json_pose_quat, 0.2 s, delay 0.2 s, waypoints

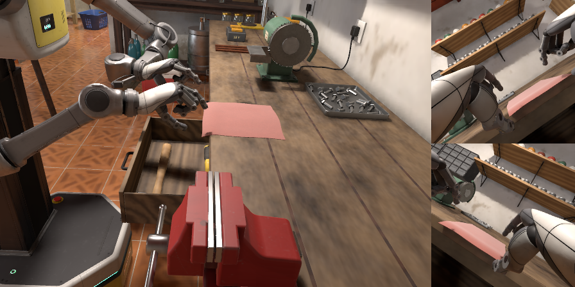R 534 -213 259, 70 25 -67, 66 13 74, 40, tips 12 12 134, 16 89 136, 7 47 80, -11 43 72. L 513 -44 259, 77 -18 -61, -60 11 -79, 49, tips 11 -6 134, 16 -95 135, 6 -48 80, -11 -43 71. Camera 555 -962 613, 5 86 -50, 100 -2 7
{"right": {"position": [0.534, -0.213, 0.259], "rotation": [0.217, 0.565, 0.718, 0.342], "gripper": 0.040, "thumb": [0.012, 0.012, 0.134], "index": [0.016, 0.089, 0.136], "middle": [0.007, 0.047, 0.080], "ring": [-0.011, 0.043, 0.072]}, "left": {"position": [0.513, -0.044, 0.259], "rotation": [0.272, -0.568, 0.694, -0.351], "gripper": 0.049, "thumb": [0.011, -0.006, 0.134], "index": [0.016, -0.095, 0.135], "middle": [0.006, -0.048, 0.080], "ring": [-0.011, -0.043, 0.071]}}

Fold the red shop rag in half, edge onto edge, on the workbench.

{"right": {"position": [0.524, -0.217, 0.238], "rotation": [0.285, 0.551, 0.690, 0.374], "gripper": 0.038, "index": [0.016, 0.087, 0.136], "ring": [-0.011, 0.043, 0.071]}, "left": {"position": [0.518, -0.051, 0.237], "rotation": [0.300, -0.553, 0.680, -0.377], "gripper": 0.043, "thumb": [0.012, -0.010, 0.134], "index": [0.016, -0.090, 0.135], "middle": [0.006, -0.047, 0.080]}}
